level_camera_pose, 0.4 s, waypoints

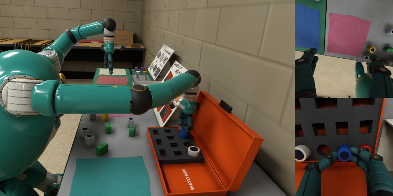R 188 460 885, 0 100 -1, -14 1 99, 26, tips 0 -22 145, 12 22 146, -12 21 147. L -200 287 1260, -1 100 0, 27 0 -96, 126, tips 0 75 145, 12 -74 147, -12 -74 147. Base. Camera 518, 2 34 94, 100 -5 0
R547615471500600499486501599026t500500500i500500500m500500500 L450572565499600500527500404126t500500500i500500500m500500500 B500500500

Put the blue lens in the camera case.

R547617471500600499486501599012t500508498i500494498m500494498
